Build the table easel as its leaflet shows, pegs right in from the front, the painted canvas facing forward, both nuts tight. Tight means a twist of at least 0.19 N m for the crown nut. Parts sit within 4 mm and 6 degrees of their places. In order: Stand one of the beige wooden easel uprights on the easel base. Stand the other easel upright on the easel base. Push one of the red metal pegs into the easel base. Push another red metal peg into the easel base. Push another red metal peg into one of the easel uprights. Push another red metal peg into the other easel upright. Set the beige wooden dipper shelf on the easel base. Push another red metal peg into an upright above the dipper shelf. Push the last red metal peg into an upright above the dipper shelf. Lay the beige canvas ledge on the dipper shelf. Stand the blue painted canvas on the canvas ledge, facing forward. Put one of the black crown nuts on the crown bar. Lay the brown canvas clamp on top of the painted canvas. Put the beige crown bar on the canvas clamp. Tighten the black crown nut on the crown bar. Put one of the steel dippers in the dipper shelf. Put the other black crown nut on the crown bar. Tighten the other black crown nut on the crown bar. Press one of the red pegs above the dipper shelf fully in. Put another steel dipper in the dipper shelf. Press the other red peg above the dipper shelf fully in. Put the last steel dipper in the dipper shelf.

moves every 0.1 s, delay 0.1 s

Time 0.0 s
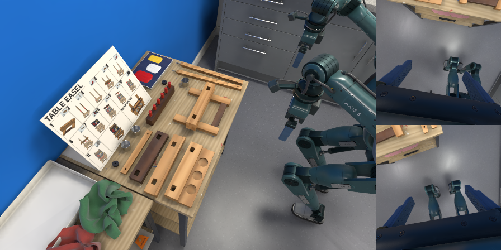C555 R615662448500600500547500588110e665632498 L579652361500600500547500588110e629614307

hold
B502502500
B508506501
B517511503
B525517505
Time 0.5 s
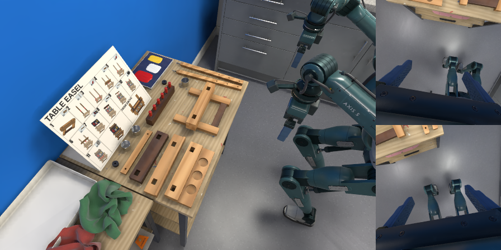C555 R612661448499600500546501589110e663632498 L577652360500600500547500588110e628614306

B533523506
B539528507
B544531508
B547533509
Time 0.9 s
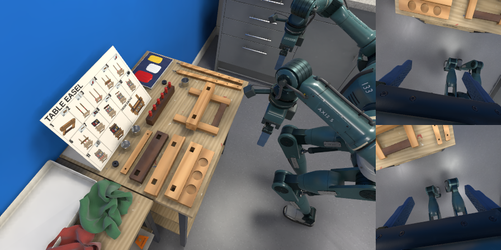C555 R593662444500600500545501589110e645632495 L560652355500600500545500589110e613614303

B549535509
B551536509
B551536509
B549535509
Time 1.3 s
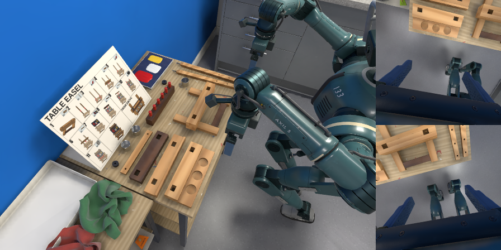C555 R565662437500600500542500591110e617632490 L534652348500600500542500591110e590614297

B545532508
B541529508
B535525507
B529521505
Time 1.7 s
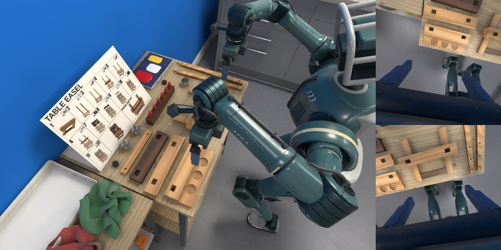C555 R541662431500600500540500592110e590632485 L512652340500600500540500592110e568614291

B522515504
B514509502
hold
hold
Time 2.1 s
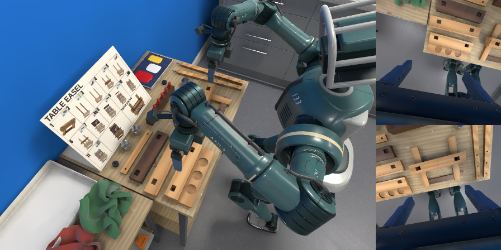C555 R530662428500600500539500592110e577632482 L502653337500600500539500592110e557614288

hold
hold
hold
hold
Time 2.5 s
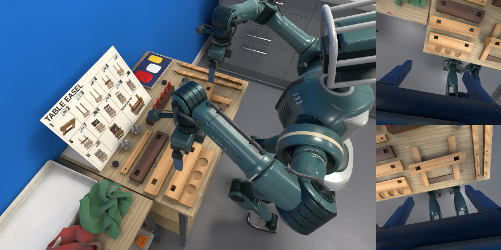C555 R531662428500600500539500592110e577632482 L503652338500600500539500592110e557614288

hold
R501504504500500499488
R503509509499500498475e506500509
R506517518498499496500e512498516
R508523525498499495475e516500521
R509528530497499493500e515509524
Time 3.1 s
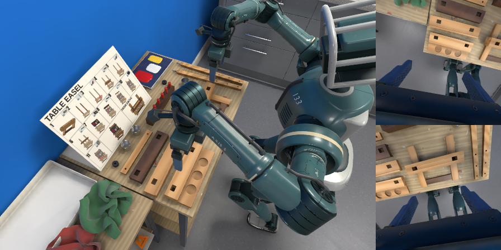C555 R532666432503600498539500592089e580632486 L503652337500600500539500592110e557614288

R510530533497499492481
R509530535497499492500
R509530536497499493484
R509529535497499493500
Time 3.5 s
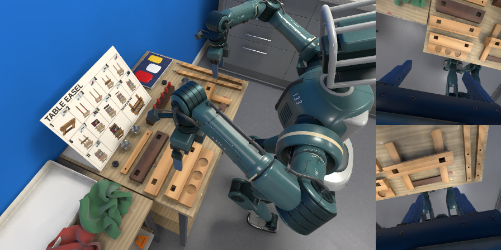C555 R536678446514599494537500593061e586638496 L503652338500600500539500592110e557614288

R509530534497498492488
R508531535498498492500
R508532535498499493500
R508533532498500494500e512515512
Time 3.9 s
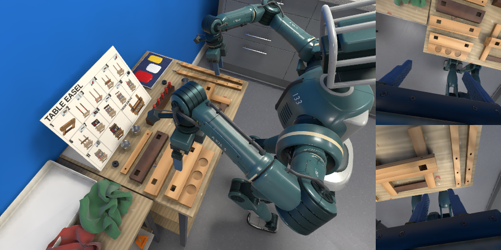C555 R540693463526596490535500594040e592650505 L503652337500600500539500592110e557614288

R508535530498500496500
R506534526499499498500
R506532521
R504524514
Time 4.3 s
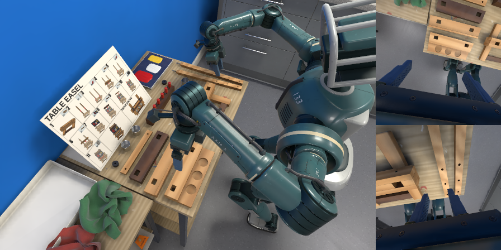C555 R543706474531594487535501594040e596655509 L503652338500600500539500592110e557614288

R502516509
hold
R500502501
hold
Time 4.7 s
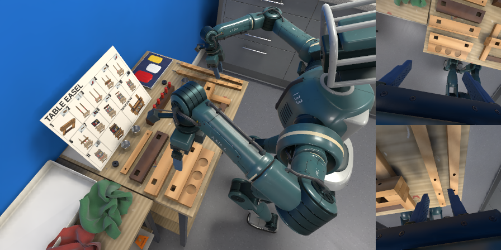C555 R544714479531594488534501594040e598658510 L503652337500600500539500592110e557614288

hold
R499503499500500499496
R499507499
R500513498
R501517497
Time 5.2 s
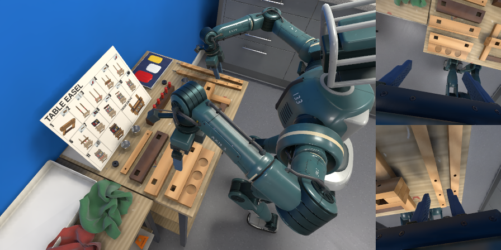C555 R544716478532594488534500594036e597659510 L503652337500600500539500592110e557614288

R501520498
R501520499
R501517499
R499513500
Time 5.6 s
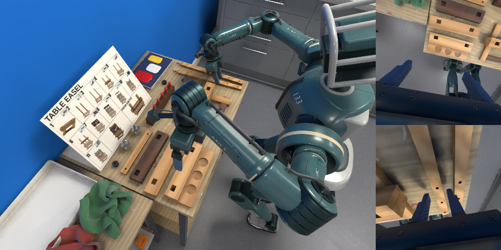C555 R545725477532594488534500594036e597664510 L503652338500600500539500592110e557614288

R499509500
R500506500
hold
hold
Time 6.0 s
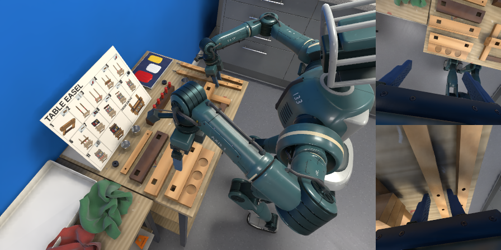C555 R544728477532594488534500594036e597665509 L503652338500600500539500592110e557614288

R500500500500500500463
hold
hold
hold
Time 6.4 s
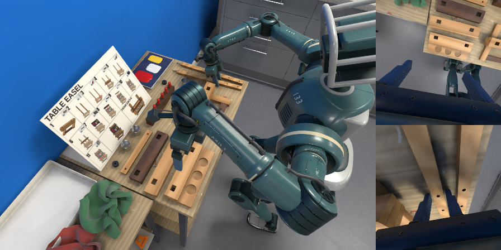C555 R545728478532594488534500594026e597665509 L503652337500600500539500592110e557614288

hold
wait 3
R500495500
R500489500
R499479500500500501500
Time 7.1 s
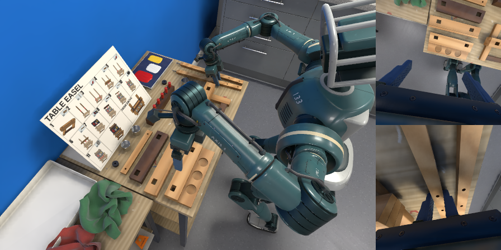C555 R545728477532594488534500594022e597665509 L503652338500600500539500592110e557614288

R498472499501500503500e503484502 Le500500501
R497472497503501506500
R496474495504501509500
R495476492505500513500
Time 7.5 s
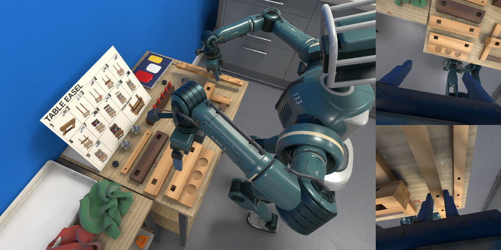C555 R544717477528596490535500594022e598659510 L503652337500600500539500592110e557614288

R494478491506500516500
R493479490506500517500
R493479490506500517500
R493478490506501517500
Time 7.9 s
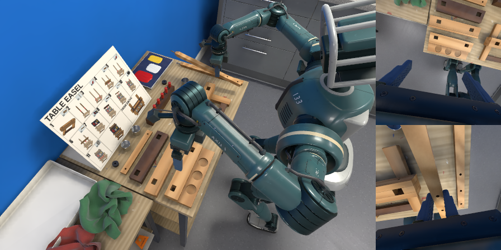C555 R541706473503600499535500594022e604653513 L503652338500600500539500592110e557614288

R493478490506501517500
R493478490507500516500
R493478490507500516500
R492479487507500517500e501487498
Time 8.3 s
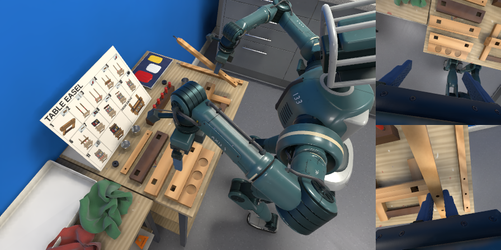C555 R538698469481598508536500593022e606650513 L503652338500600500539500592110e557614288

R490480485507500517500
R488483480507500517500
R486485476506500517500
R485487472506500517500
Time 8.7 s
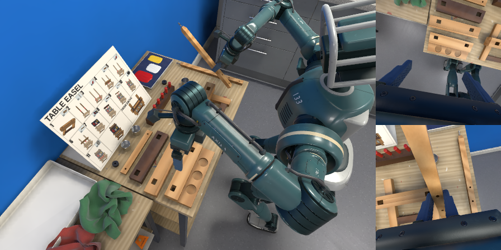C555 R534690462457588518536499593022e604645512 L503652337500600500539500592110e557614288

R485488470507501517500
R485488469507501517500
R484487470507500517500
R485486472507500517500
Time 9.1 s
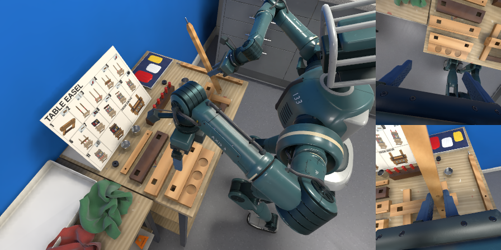C555 R528684449436572526538499593022e593641504 L503652337500600500539500592110e557614288

R487486472506500517500
R488487471506500517500
R487488470507500516500e475490464
R485491467506500513500e477482457
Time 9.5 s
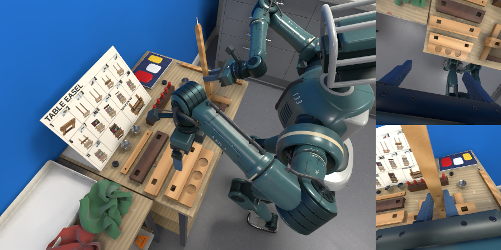C555 R522678437420551533538500593022e581638491 L503652338500600500539500592110e557614288

R484494464504500510500e481476451
R483499462502500507500e484481450
R484503462501500503500
R488507471
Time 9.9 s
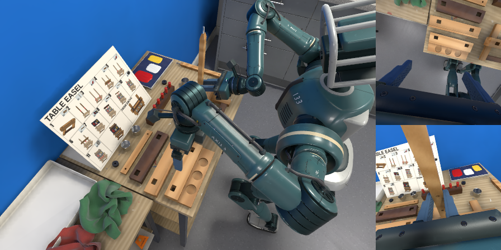C555 R515676422413535536538500592022e572630471 L503652337500600500539500592110e557614288

R492510481
R497510491
R500508497
hold
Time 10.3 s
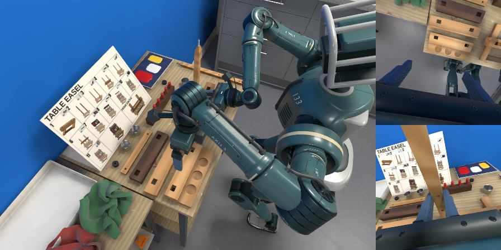C555 R511679412413535536538500592022e568632461 L503652337500600500539500592110e557614288

hold
hold
R501501501
R501502503501500501500e502495499
R501503503e503492497
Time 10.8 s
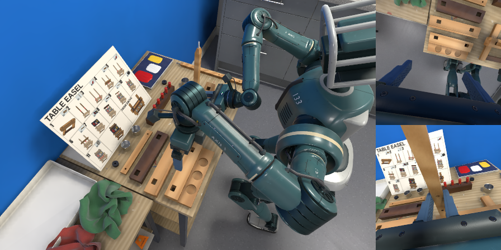C555 R511681412413535536538500592022e568633461 L503652337500600500539500592110e557614288

R501503501e502492496
R500503500e501495497
R500503500
R500503500
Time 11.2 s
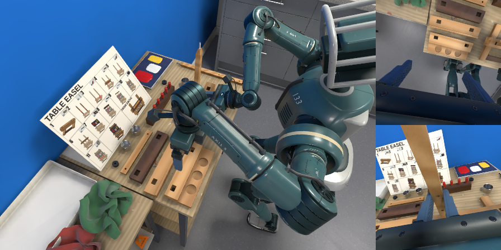C555 R511682413413534536538499592022e569630460 L503652338500600500539500592110e557614288

R500503500
R500504500
R500504500
R500505500
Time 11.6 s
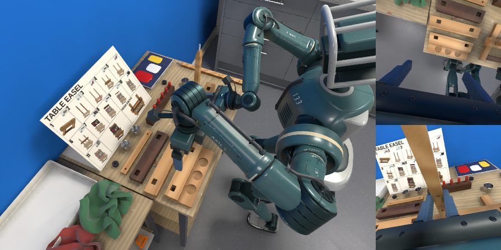C555 R511683413413534536538500592022e568631460 L503652337500600500539500592110e557614288

R500506501
R500505501
R501505501
R501506500
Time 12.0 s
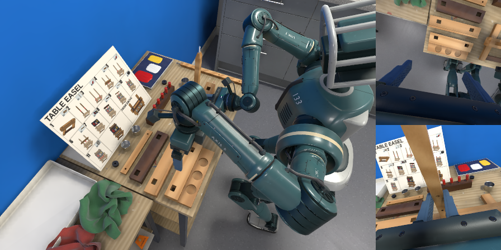C555 R511686413413534536538500592022e568632459 L503652337500600500539500592110e557614288

R501506501501500499500
R501505501
R501506501
R501507500
